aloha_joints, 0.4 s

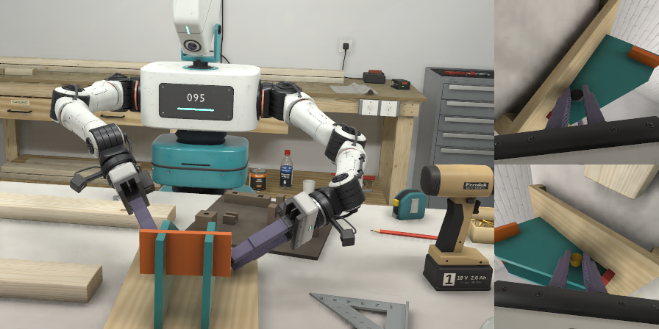R joints 94 9 -100 47 -70 39 -74, 744 32 82, 52 54 -66, -76 -5 -64, 24. L joints 76 33 -73 42 139 -53 50, 738 170 77, 48 -79 -38, 66 4 75, 25. Torso joints 287. Base. Camera 1755 251 553, -96 -6 -28, -8 100 3
[1.329, 0.578, -1.272, 0.737, 2.427, -0.927, 0.873, 0.19, 1.643, 0.159, -1.741, 0.814, -1.217, 0.674, -1.292, 0.19, 0.287, 0.000, 0.000, 0.000]

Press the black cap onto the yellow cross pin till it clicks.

[1.328, 0.574, -1.272, 0.741, 2.424, -0.920, 0.878, 0.00, 1.641, 0.159, -1.739, 0.813, -1.215, 0.674, -1.295, 0.00, 0.287, 0.000, 0.000, 0.000]
